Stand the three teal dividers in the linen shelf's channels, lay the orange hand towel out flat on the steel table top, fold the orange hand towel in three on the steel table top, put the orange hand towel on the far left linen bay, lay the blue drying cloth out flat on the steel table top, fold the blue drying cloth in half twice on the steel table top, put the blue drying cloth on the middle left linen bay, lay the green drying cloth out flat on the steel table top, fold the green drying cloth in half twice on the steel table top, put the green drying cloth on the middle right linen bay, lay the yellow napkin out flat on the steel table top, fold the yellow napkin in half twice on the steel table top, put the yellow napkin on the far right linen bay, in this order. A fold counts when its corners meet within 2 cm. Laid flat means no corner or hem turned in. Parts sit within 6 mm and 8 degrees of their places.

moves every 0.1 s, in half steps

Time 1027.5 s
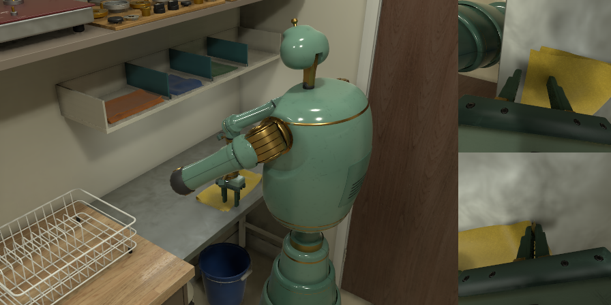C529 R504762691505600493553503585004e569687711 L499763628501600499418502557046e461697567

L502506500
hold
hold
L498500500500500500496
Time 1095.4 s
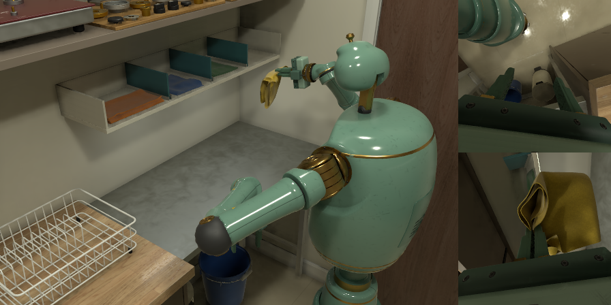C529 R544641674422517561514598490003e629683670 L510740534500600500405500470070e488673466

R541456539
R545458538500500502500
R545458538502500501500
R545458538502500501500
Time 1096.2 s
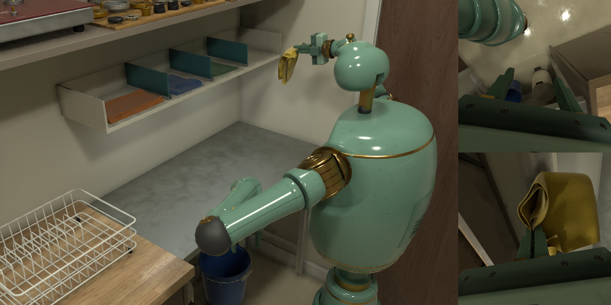C529 R564623692422515560512599491003e649673670 L510740534500600500405500470070e488673466

R539472533502502501500e519496495
R531476525e515494496
R523482519e510496498
R513490509
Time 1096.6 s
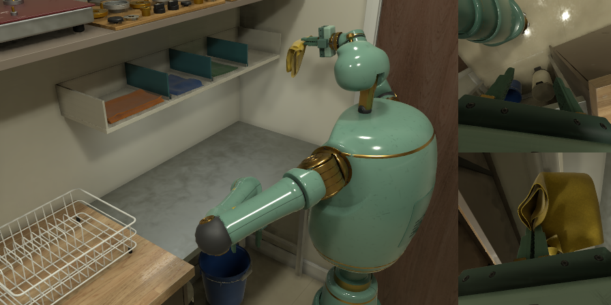C529 R570619698422514561512599492003e652671670 L510740534500600500405500470070e489673466

hold
R500500500
hold
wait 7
B502500500
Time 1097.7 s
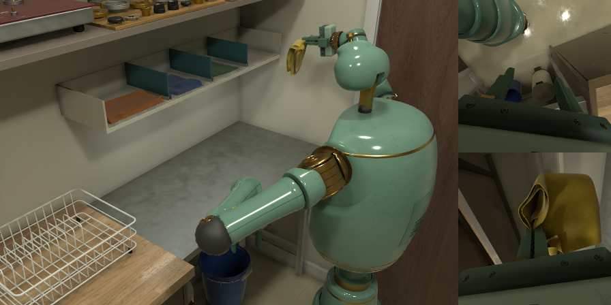C529 R571618699422514561511599492003e652671670 L510740534500600500405500470070e489672466

B506499500
B510498500
B515497500
B519497500
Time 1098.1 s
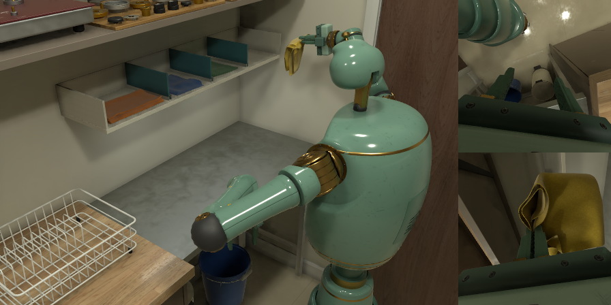C529 R568618702422514561511599492003e649671673 L507740538500600500405500470070e486672469

B522497500
B525496500
B527495500
B530495500
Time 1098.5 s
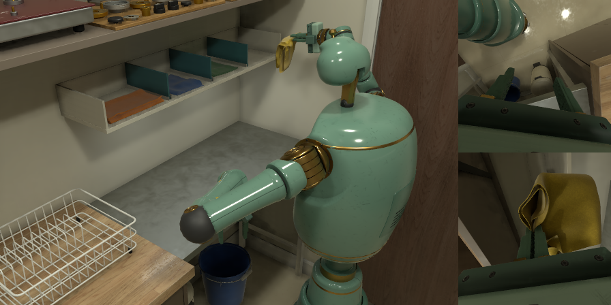C529 R561618709422514561511599492003e642671681 L500740545500600500405500470070e478672477

B531495500
B532495500
B531495500
B531495500
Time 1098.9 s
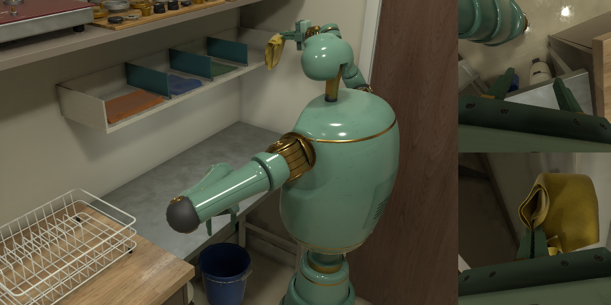C529 R550618721422514561511599492003e633671691 L489740556500600500405500470070e469672487

B530495500
B527496500
B524496500
B522496500
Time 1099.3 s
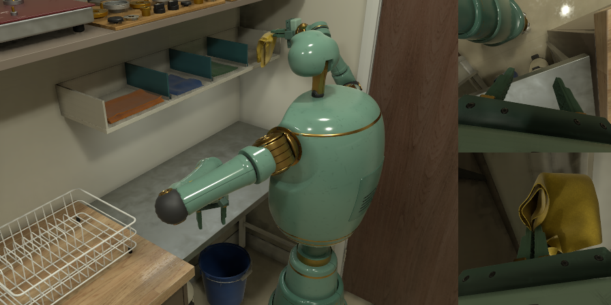C529 R542618729422514561512599492003e624671700 L481740565500600500405500470070e461672496

B519497500
B514498500
B510498500
B505499500
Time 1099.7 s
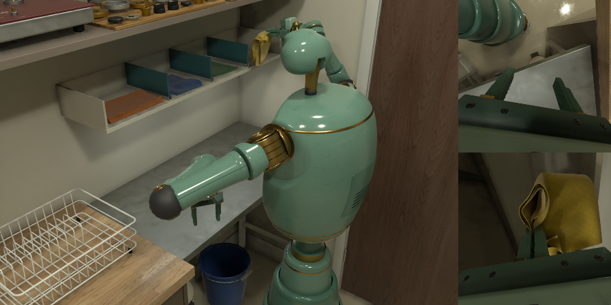C529 R538618734422514561512599492003e620671705 L477740569500600500405500470070e456672501

hold
hold
hold
hold
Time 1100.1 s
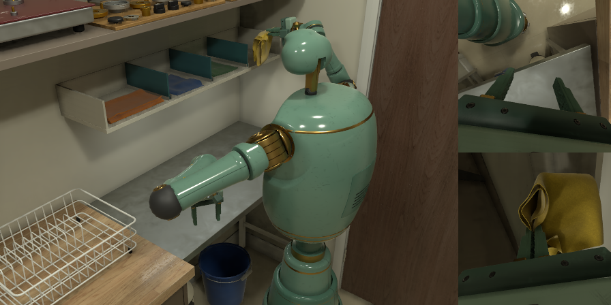C529 R539618734422514561511599492003e620671705 L477740569500600500405500470070e456672501

hold
hold
hold
hold
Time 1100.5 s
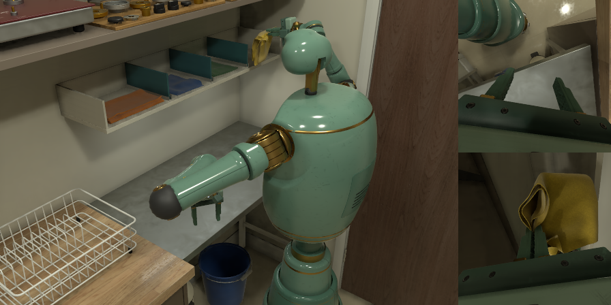C529 R539618734422514561511599492003e620671705 L478740569500600500405500470070e456672501

hold
hold
hold
hold
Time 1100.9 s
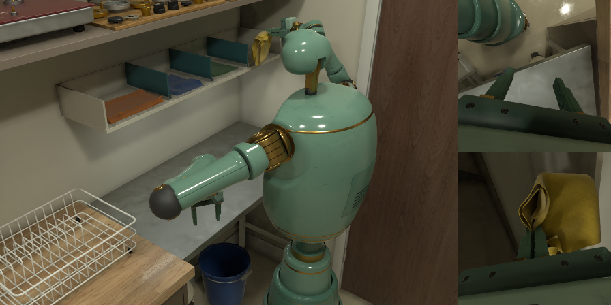C529 R539618734422514561511599492003e620671705 L478740569500600500405500470070e456672501

hold
hold
hold
hold
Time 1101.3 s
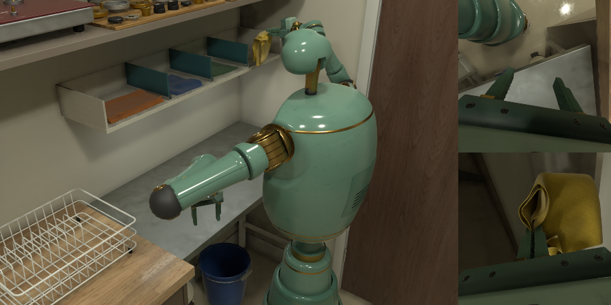C529 R539618734422514561511599492003e620671705 L478740569500600500405500470070e456672501

hold
hold
hold
R506498507
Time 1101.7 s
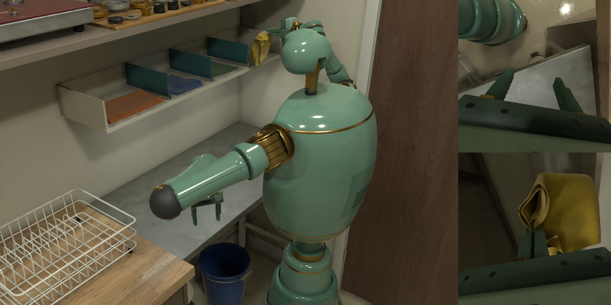C529 R539618734422514561511599492003e620671705 L478740569500600500405500470070e456672501

R513498517
R520498528
R523498535
R525500541
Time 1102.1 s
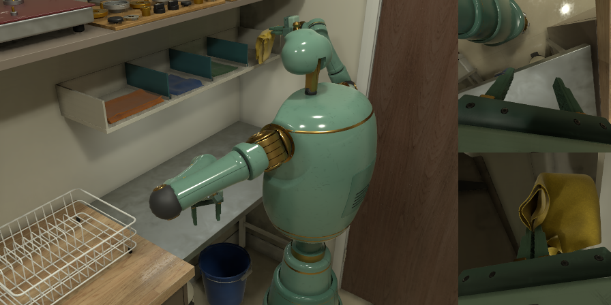C529 R543618740422514561512599492003e621673704 L478740569500600500405500470070e456672501

R525500541e493516498
R520500538
R513498536
R507498535500500502500
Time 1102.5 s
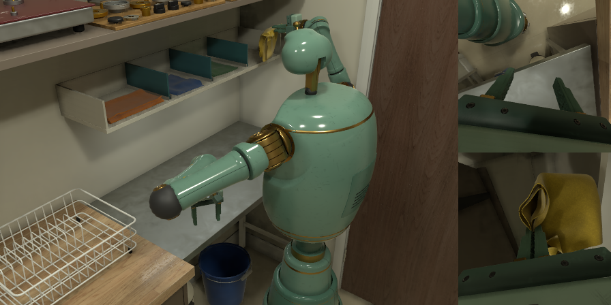C529 R546618749422514561511599491003e619675704 L478740569500600500405500470070e456672501

R501500535
R491500539
R482500544
R474500544502502501500e463502509
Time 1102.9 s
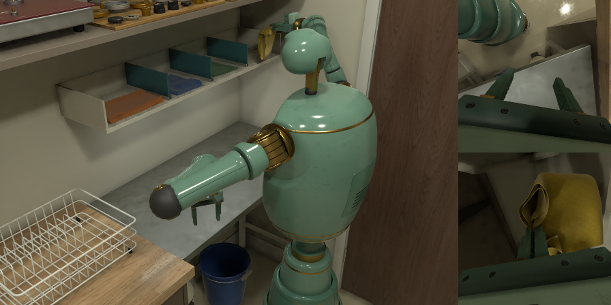C529 R544618758422514561511599492003e616674705 L478740569500600500405500470070e456672501

R470502543
R464502538502500501500
R465500534501500504500
R466500529
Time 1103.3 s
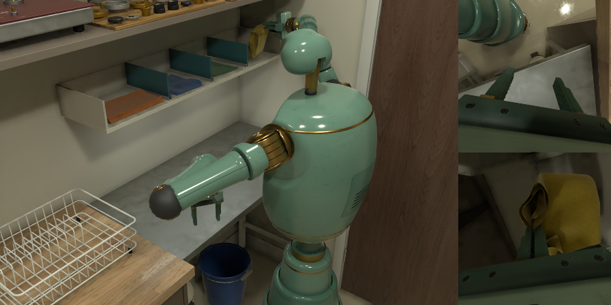C529 R536619766422512561510599492003e607674707 L477740569500600500405500470070e456673501

R466500527
R464502528
R462502528502500501500
R462502530
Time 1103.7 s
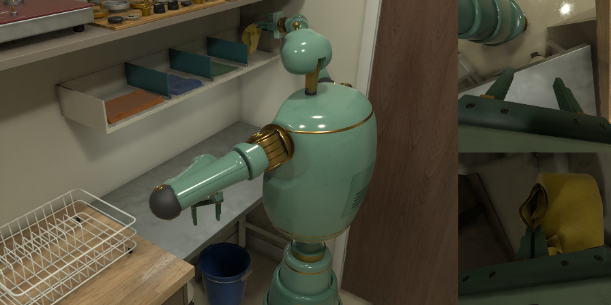C529 R528619773421512561509599493003e600672708 L477740569500600500405500470070e456673501

R464504528e457496501
R464504528
R464502528
R464500530500502502500
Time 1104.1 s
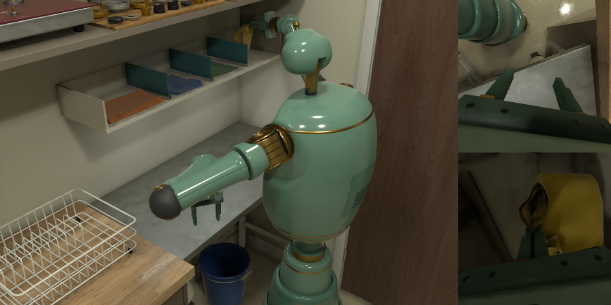C529 R519620779421511561509599493003e591670708 L477740569500600500405500470070e456673501

R464502530
R464502528
R466500527
R469500524
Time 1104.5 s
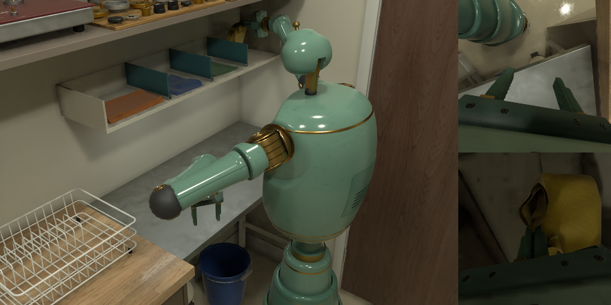C529 R511621785421511561508599493003e583665708 L477740569500600500405500470070e456673501

R472502522
R478500518
R485500512
R493500506
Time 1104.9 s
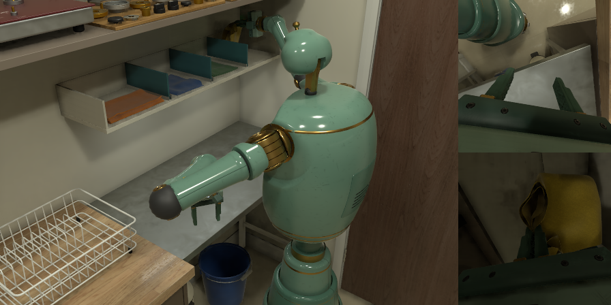C529 R507621789422511561508599493003e578661707 L477740569500600500405500470070e456673501

hold
hold
hold
hold
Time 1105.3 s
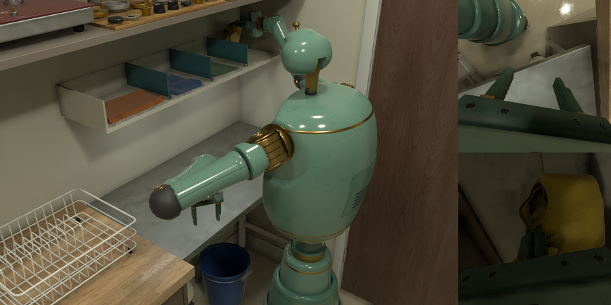C529 R507621789422511561508599493003e578661707 L477740569500600500405500470070e456672501

hold
hold
hold
hold
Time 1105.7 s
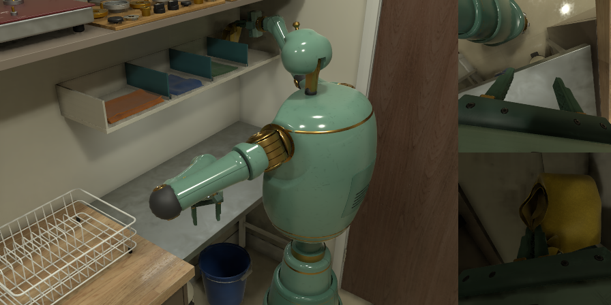C529 R507621789422511561508599493003e578661707 L477740569500600500405500470070e456672501

hold
hold
hold
hold
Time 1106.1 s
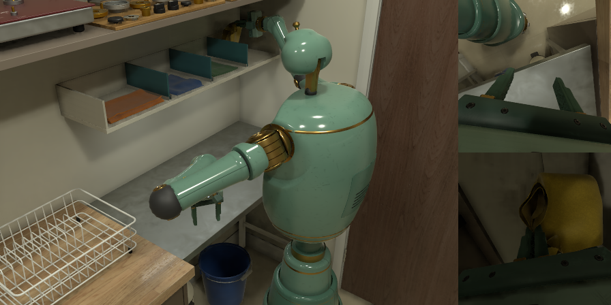C529 R507621789422511561508599493003e578661707 L477740569500600500405500470070e456672501

hold
hold
hold
hold
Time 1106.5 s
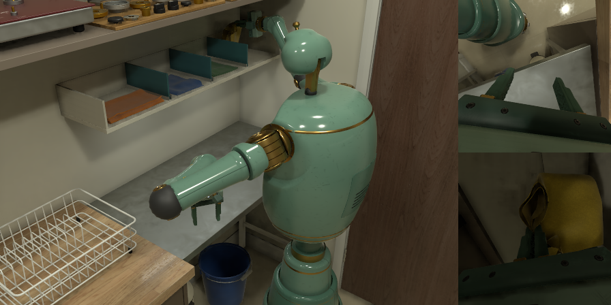C529 R507621789422511561508599493003e578661707 L477740569500600500405500470070e456672501

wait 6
R501502498
R503508497500500498500
R509514496499500496500
R513516493497500497500
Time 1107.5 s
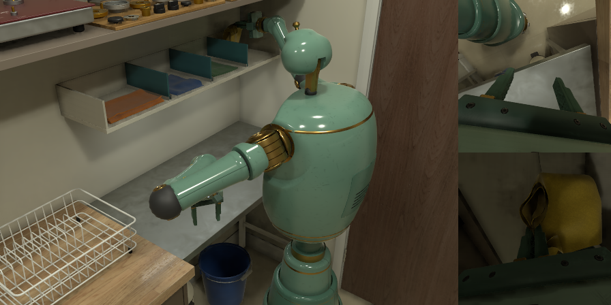C529 R507623788422512561510599493003e579663707 L477740569500600500405500470070e456672501

R514516490497500495500
R514516488495498495500
R513514486494498493500
R517512485494500493500
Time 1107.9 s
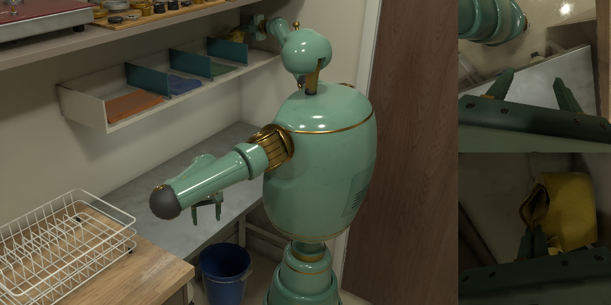C529 R510627786422517560514598489003e582665708 L477740569500600500405500470070e456672501

R519512485494500493500
R521512484494500491500
R521512484494500491500
R519514485494500493500
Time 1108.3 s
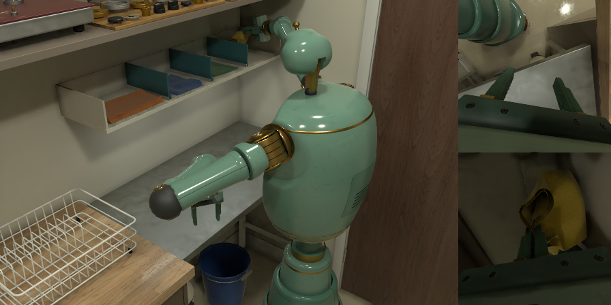C529 R515630783424524560519597485003e586667708 L477740569500600500405500470070e456672501

R517514485494498493500
R517514487494498493500
R515514486496500493500e508510500
R515516486496500493500e508510498
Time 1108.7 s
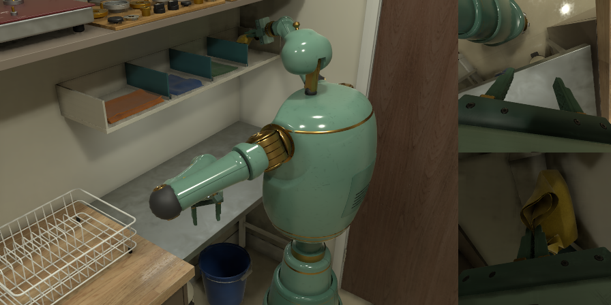C529 R518633780425530559524595482003e589669708 L478740569500600500405500470070e456673501

R513516486495500495500
R512514489495500495500
R511512493
R507508494497500497500
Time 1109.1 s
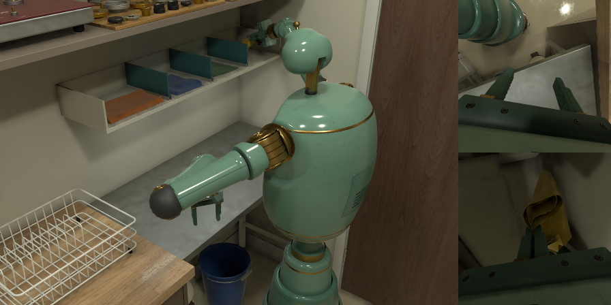C529 R521636778426535558527594479003e592671708 L478740569500600500405500470070e456672501

R503504497
hold
hold
hold
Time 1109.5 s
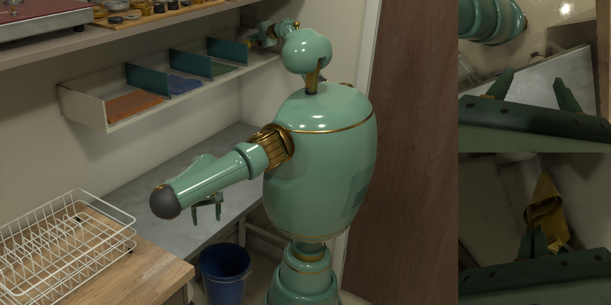C529 R521637778426536557528593478003e592671708 L478740569500600500405500470070e456672501

hold
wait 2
R503500497
R507504494
R510506491
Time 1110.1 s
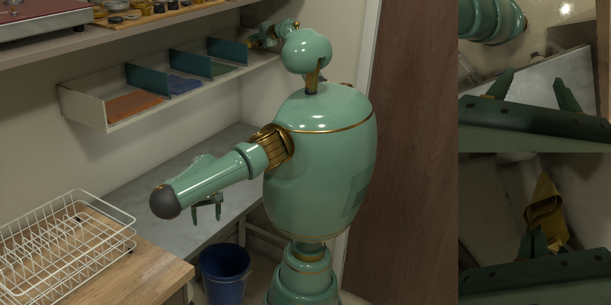C529 R522637777426536558528593478003e593671708 L477740569500600500405500470070e456672501

R514508488
R515508488
R517510487
R517508487500498502500
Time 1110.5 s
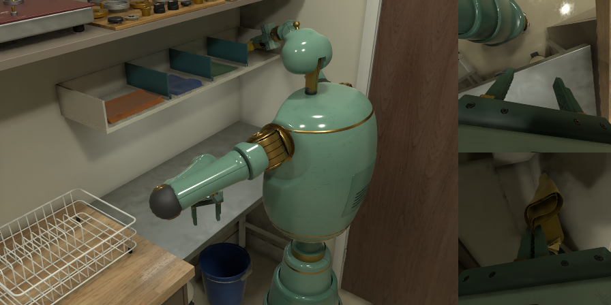C529 R525639775426536558528593478003e597674707 L477740569500600500405500470070e456672501

R517508487
R517508485
R517508485502500500500
R517508487502500501500
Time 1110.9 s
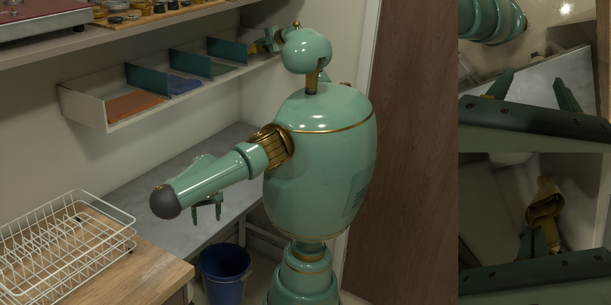C529 R529641772426534558527594479003e603677706 L477740569500600500405500470070e456672501

R519508487
R519506485500500502500
R517504485503500503500
R516504483
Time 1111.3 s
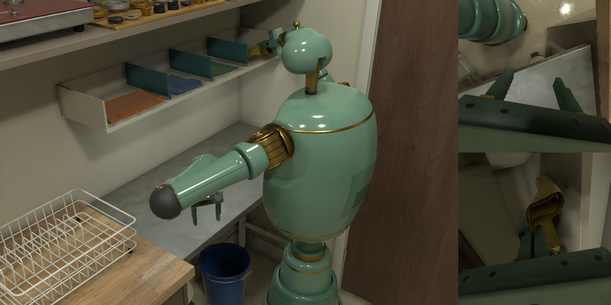C529 R533643769425532558525595481003e608680705 L478740569500600500405500470070e456672501

R516506483502500501500
R517508485502500501500
R516510490501500504500
R514510490501500504500
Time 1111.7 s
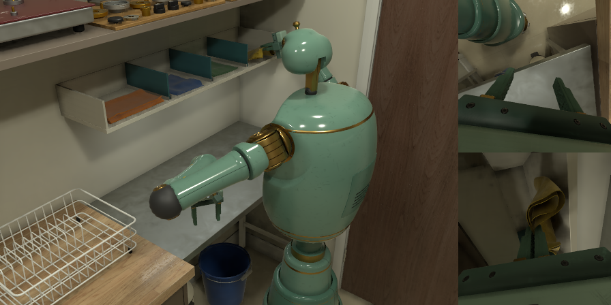C529 R536644766425529559523596482003e613683703 L478740569500600500405500470070e456672501

R514514490503500505500
R514516488505500505500
R514516488505500505500
R511518493503500503500
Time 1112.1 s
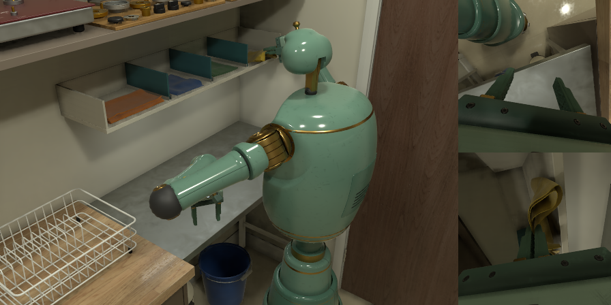C529 R539648764424525560520597485003e616689699 L478740569500600500405500470070e456672501

R507520494503500503500
R505520495503500505500e494534483
R503520495503500505500e491534482
R503518497503500505500e494528483
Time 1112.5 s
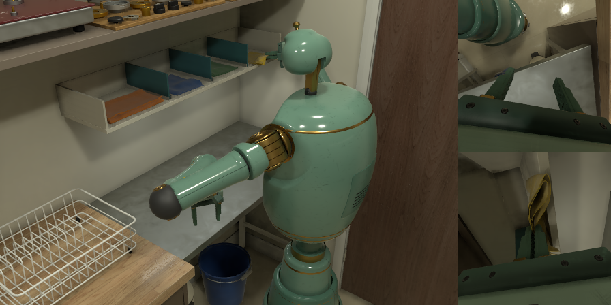C529 R540652763423521560516598487003e615696695 L478740569500600500405500470070e456672501

R503516497503500503500
R503514497503500503500
R502510500
hold
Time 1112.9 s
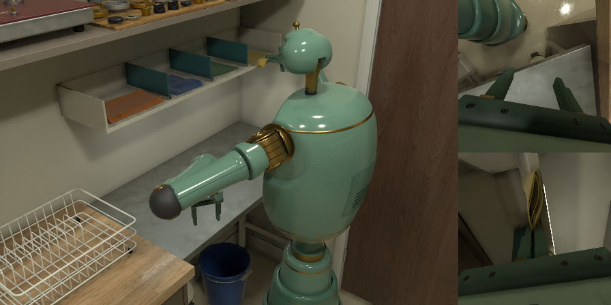C529 R541655762422518561514598489003e615700693 L478740569500600500405500470070e456672501

hold
hold
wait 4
R500502500500500500514
R500506500500500500531
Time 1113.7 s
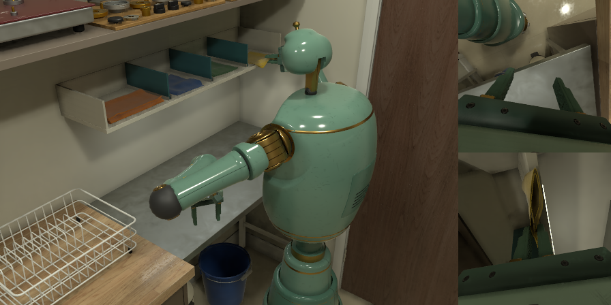C529 R541656762422518561514598489027e615700692 L478740569500600500405500470070e456672501

R502510500
R501512498
R501508498
R503502497
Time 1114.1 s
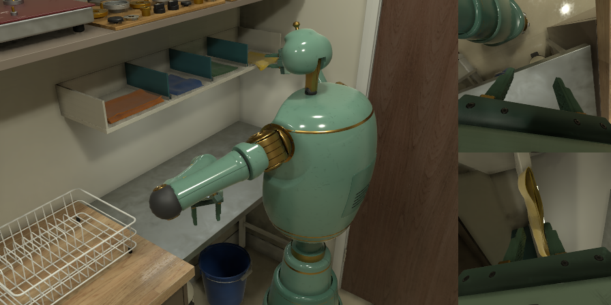C529 R541658762422518561514598489034e615702691 L478740569500600500405500470070e456672501

R519500485
R536498472500500500505
R541492467500500498500e529506484
R535486468499500496497e525498492
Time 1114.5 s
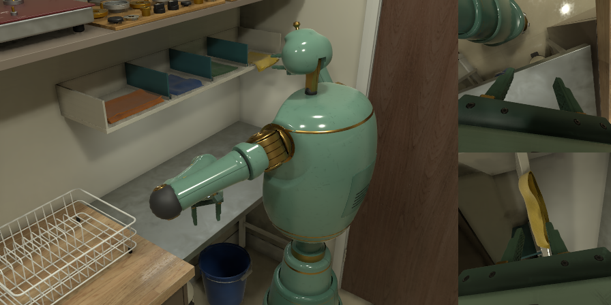C529 R548657757423518561514598489039e620703688 L478740569500600500405500470070e456672501

R520490480
hold
hold
hold
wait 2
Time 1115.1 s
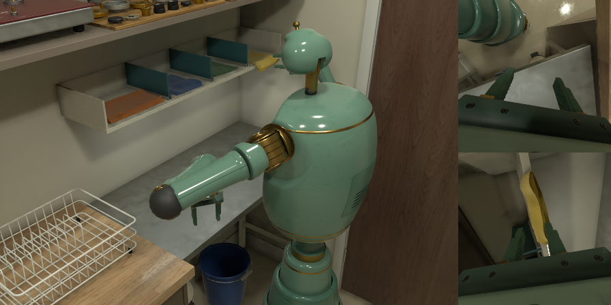C529 R550656755423519561516598489036e622703688 L478740569500600500405500470070e456672501

hold
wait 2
R502494500503498497500
R502488500508494492503
R500484500513492484500
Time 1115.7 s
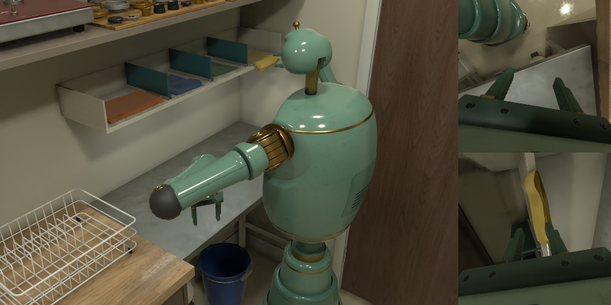C529 R550655755422520559520598493039e623701689 L478740569500600500405500470070e456672501

R500480500516490481503
R500478500519488479500
R500476500521486476503
R500478500522486474500
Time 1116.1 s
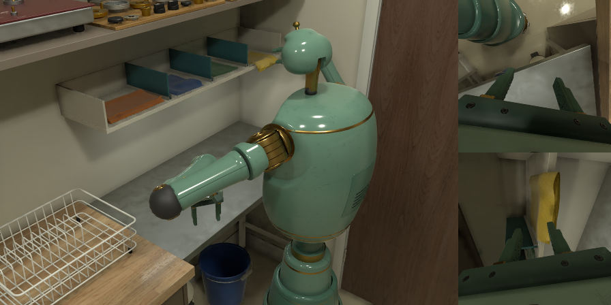C529 R550650755420525555536593510045e626693693 L478740569500600500405500470070e456672501

R500480500522486474500
R499482502522486474500e508464516
R497482503522486474504e506462517
R495486505522486474500e508458516
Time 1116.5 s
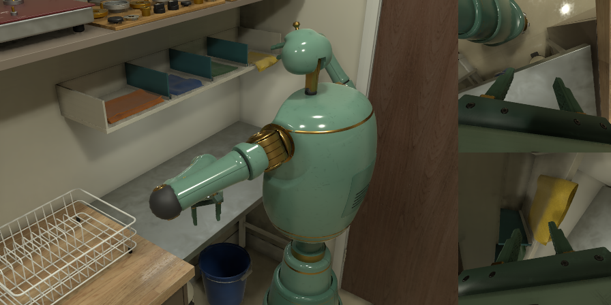C529 R549646756421532552552580530049e629685697 L478740569500600500405500470070e456672501

R494486508522486474500e508456515
R490486511522486474500e506452515
R488486511520486474504e504450515
R486490512520486474500
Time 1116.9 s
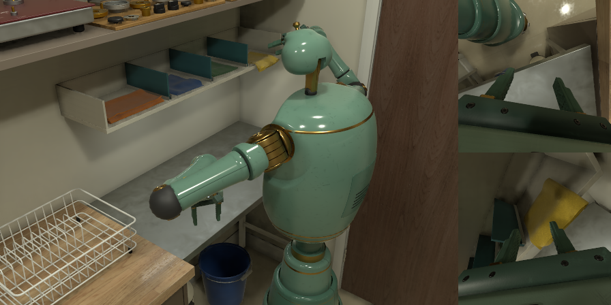C529 R546644759422540549562562548053e630674700 L478740569500600500405500470070e456673501

R485492512522486474500
R485494514522488474500
R483496515522488474503
R482498517522486474500
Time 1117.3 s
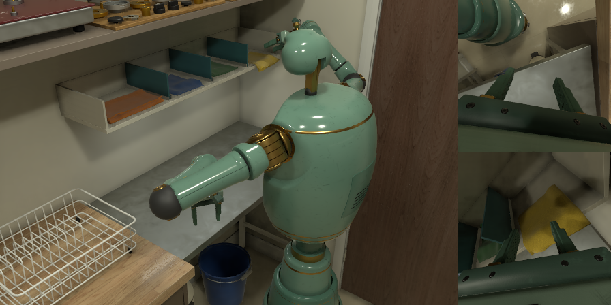C529 R543643762426547549567539563056e628666703 L478740569500600500405500470070e456673501

R480500518522486474500
R478502520522486474500
R475504523520488474504
R475506523519488477500
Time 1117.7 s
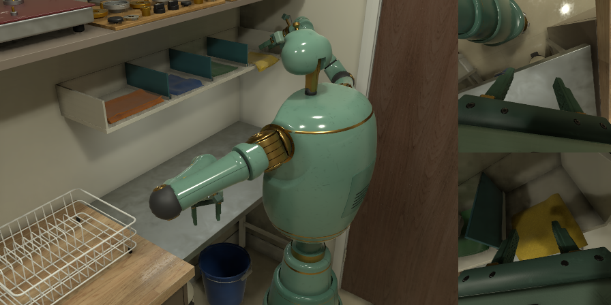C529 R538644767431553549565515575060e618665707 L478740569500600500405500470070e456673501

R476506521519490479500
R481506515514492484500
R486504512510494489500
R493502506505498495500
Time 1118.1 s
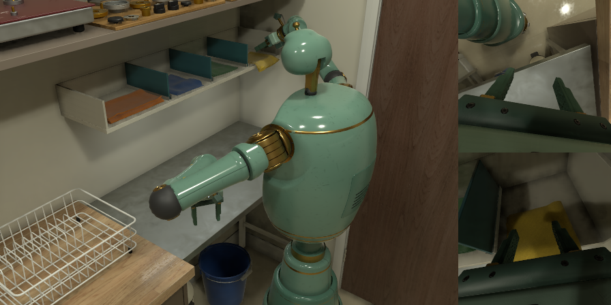C529 R534645770434556550561501579060e610665708 L477740569500600500405500470070e456673501

hold
hold
R500500500500500500504
R497504503
